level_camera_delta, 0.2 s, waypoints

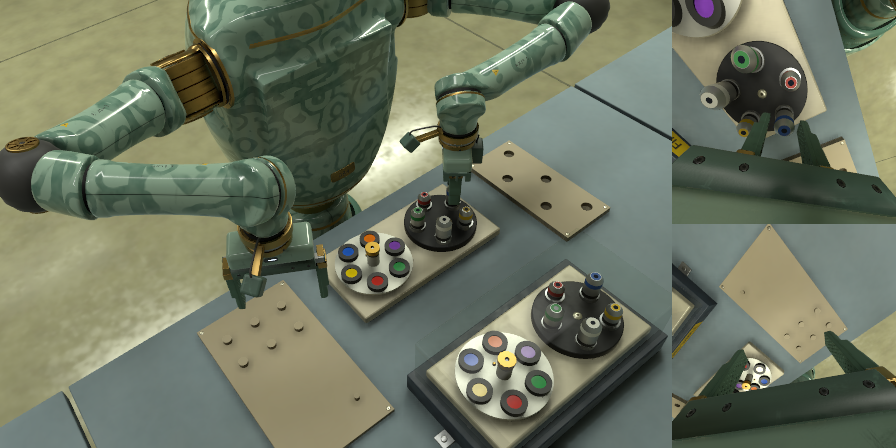R -138 722 524, 0 100 0, -99 0 -11, 108. L 150 839 828, 1 100 0, 9 0 100, 39. Camera 1764, -6 74 67, 100 8 0

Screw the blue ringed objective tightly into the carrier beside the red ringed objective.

R501499500500501500500 L500500500500500500493
